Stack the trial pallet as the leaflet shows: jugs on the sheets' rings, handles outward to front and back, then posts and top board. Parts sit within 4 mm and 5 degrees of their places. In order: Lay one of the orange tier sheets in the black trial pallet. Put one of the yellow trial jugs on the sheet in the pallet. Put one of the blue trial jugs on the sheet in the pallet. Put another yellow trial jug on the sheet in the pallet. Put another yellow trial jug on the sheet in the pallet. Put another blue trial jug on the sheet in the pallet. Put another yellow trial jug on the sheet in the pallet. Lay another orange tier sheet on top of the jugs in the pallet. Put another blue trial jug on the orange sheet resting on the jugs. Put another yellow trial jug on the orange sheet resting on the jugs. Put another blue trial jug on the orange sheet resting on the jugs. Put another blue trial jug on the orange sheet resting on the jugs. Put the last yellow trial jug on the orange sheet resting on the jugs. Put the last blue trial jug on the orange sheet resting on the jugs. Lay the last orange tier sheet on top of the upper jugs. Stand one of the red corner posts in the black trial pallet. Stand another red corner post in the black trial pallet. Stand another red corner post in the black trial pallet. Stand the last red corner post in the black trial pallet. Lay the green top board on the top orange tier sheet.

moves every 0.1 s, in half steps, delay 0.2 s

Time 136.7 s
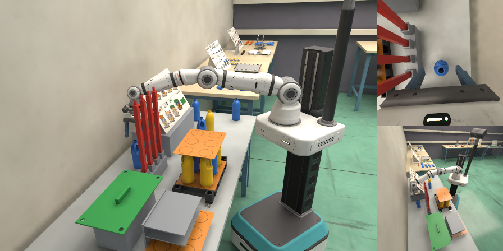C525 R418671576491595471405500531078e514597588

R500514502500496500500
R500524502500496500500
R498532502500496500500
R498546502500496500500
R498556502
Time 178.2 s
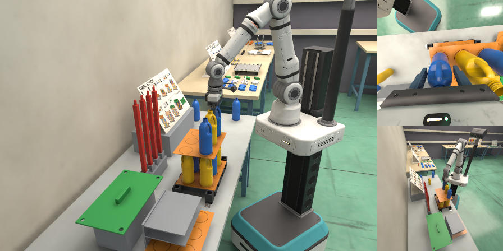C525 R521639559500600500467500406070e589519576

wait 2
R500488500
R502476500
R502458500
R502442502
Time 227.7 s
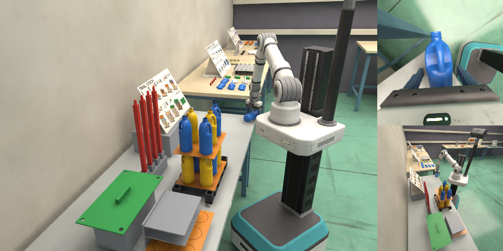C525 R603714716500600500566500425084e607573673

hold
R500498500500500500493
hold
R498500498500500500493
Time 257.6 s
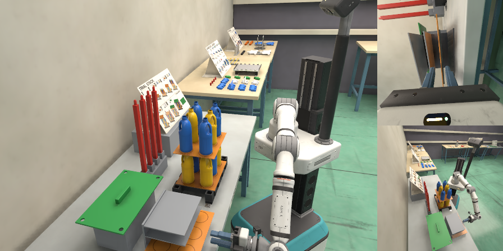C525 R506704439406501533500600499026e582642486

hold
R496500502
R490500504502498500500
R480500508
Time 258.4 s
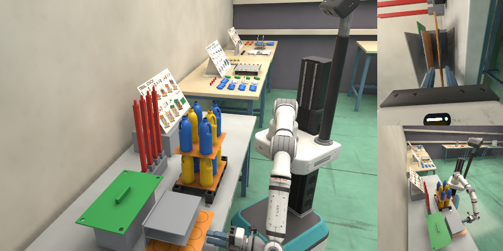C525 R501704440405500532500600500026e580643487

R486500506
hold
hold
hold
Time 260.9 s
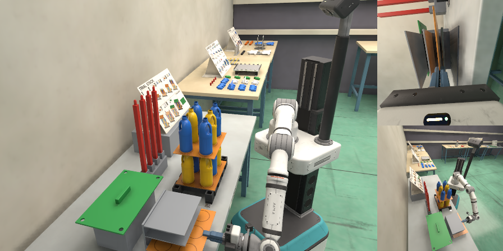C525 R500702440405500532500600500002e579641487

R568498476
R580498474
R588500472
R594500468
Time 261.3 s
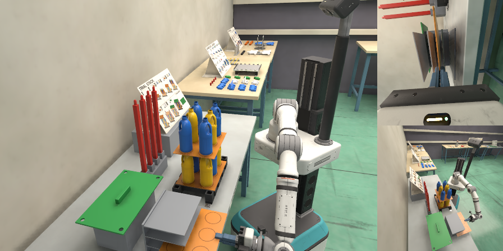C525 R512702436405500532500600500002e585641486

R592498468
R580478476
R564456484
R546430496
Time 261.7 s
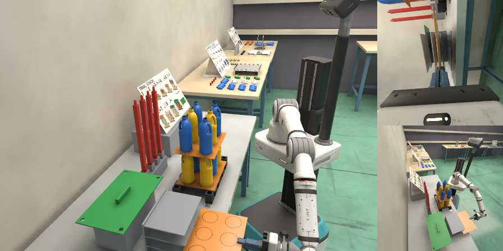C525 R531701430405500532500600500002e596643483

R528416508
R514404520
R504404530
R502404534
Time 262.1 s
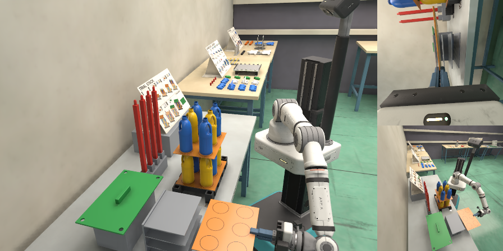C525 R539687430405500532500600500002e602631483

R502404534
R502402536
R500402536
R500402536
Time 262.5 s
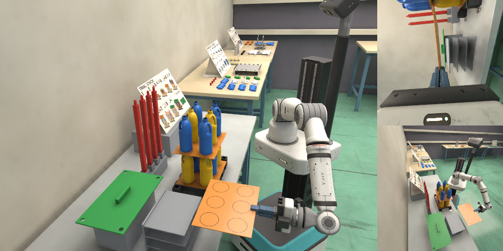C525 R540664437405500532500600500002e603605490

R502404536
R502406536
R498408536
R496414542
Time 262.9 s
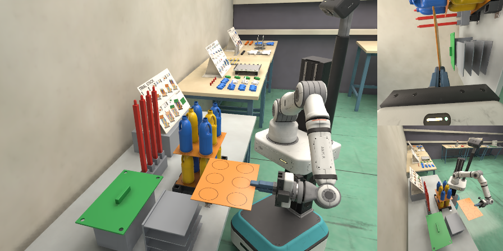C525 R540644445405500532500600500002e603587499

R496420550
R494426560
R490428566
R488428568
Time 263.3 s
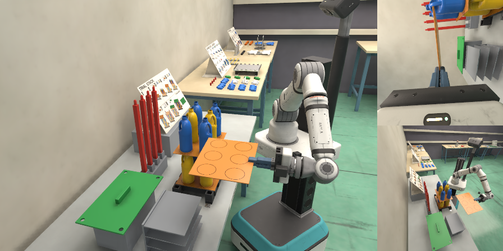C525 R539629453405500532500600500002e604577508

R486430570
R486444576
R484462584
R482478590
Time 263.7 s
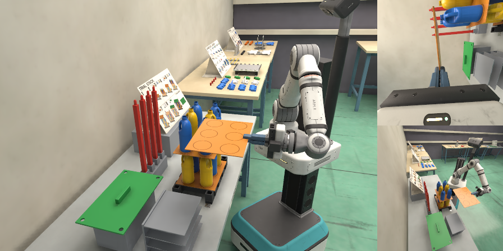C525 R536615468405500532500600500002e603563522

R480488594
R476494596
R474494598
R476494596
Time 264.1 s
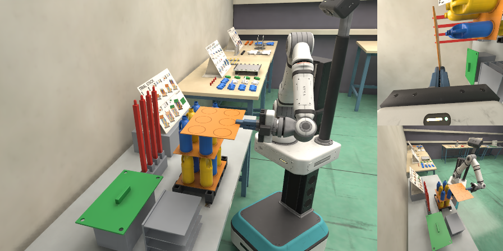C525 R532611489405500532499600500002e603552541

R478496596
R480496596
R480496598
R480502598
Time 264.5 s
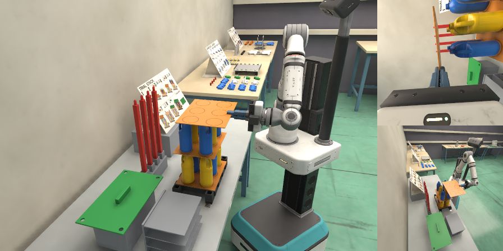C525 R527610506405500532500600500002e603548551

R482508594
R484514582
R488518566
R490522544
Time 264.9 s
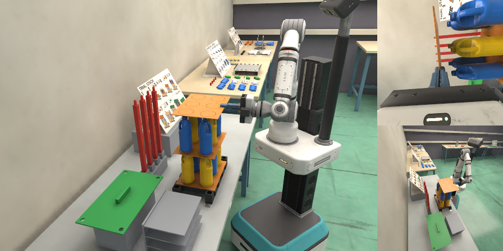C525 R523611528405500532500600500002e605544567

R494524526
R498522512
R500518504
hold
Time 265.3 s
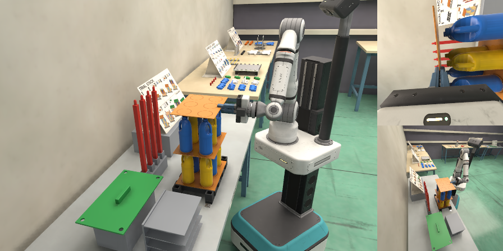C525 R521616535405500532500600500002e605544568

hold
hold
R500502500
R500504500
R500506500
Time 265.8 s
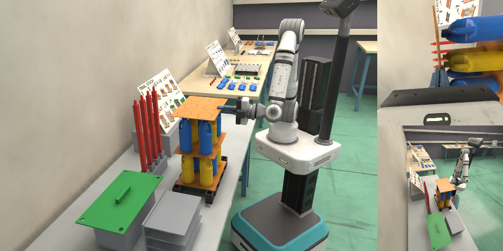C525 R521617535405500532500600500002e604544567

R500506502
R498506502
R498506500
R500506500
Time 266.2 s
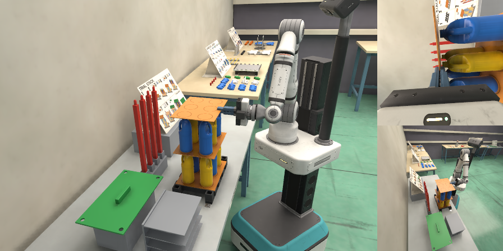C525 R521619535405500532500600500002e603545566

R502506500500500500515
R502504500500500500512
hold
hold
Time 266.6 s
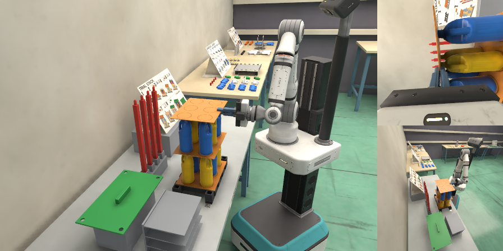C525 R521620535405500532500600500007e603545564

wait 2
R502500498
R508500498
R516500494
R522500494
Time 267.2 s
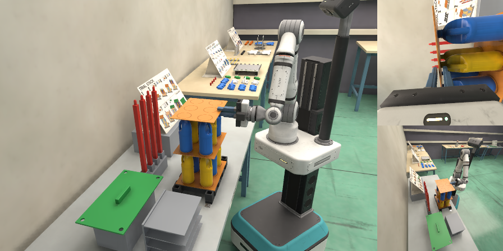C525 R522620535405500532500600500014e603545564

R528500492
R532498490
R532498490
R526498490
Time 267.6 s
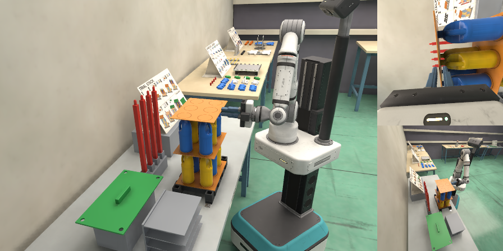C525 R527620533405500532500600500014e604545564

R516500494
R510500496
hold
hold
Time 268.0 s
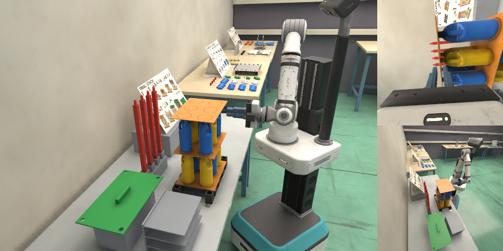C525 R531620532405500532500600500014e606545564

hold
R500496500
R500486500e500486500
R500470500e500470498
R500456500e500456502
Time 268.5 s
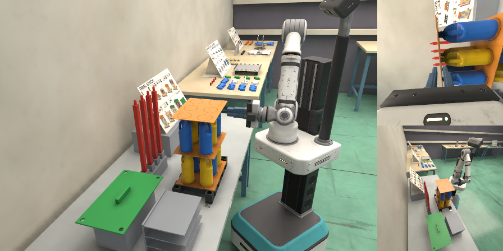C525 R532619532405500533500600500014e606545564

R500446500e504454510
R500446500e504454512
R500452500e502456504
R500460500e500458498
